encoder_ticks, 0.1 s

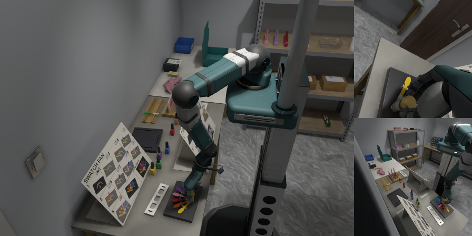R joints -47 91 116 -60 -10, 266 237 85, 4 -11 -99, 57 82 -7, 23, tips 16 27 125, 24 65 125, 5 65 126. Torso joints 993. Base. Camera 105 1110 1193, 20 -77 -60, -97 -23 -3
1510,3079,3365,1368,1937,23,16,27,125,24,65,125,5,65,126,993,0,0,2048

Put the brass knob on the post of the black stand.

1502,3010,3330,1634,1881,39,16,17,125,24,76,125,5,76,126,993,0,0,2048
